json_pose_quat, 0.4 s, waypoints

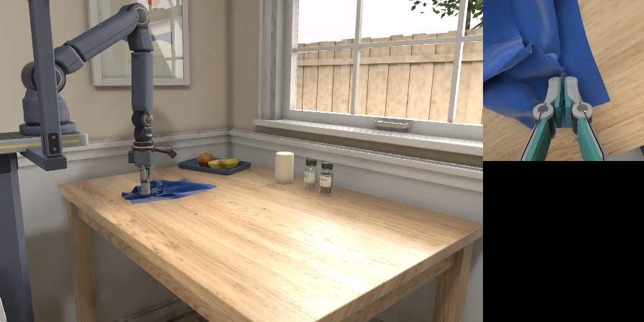R 392 40 29, 0 0 -100, -57 -82 0, 2. Camera -161 -1115 381, 62 76 -20, 77 -63 0
{"arm": {"position": [0.392, 0.040, 0.029], "rotation": [0.002, -0.955, 0.297, 0.000], "gripper": 0.002}}

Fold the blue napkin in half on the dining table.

{"arm": {"rotation": [-0.001, -0.955, 0.298, 0.001], "gripper": 0.028}}
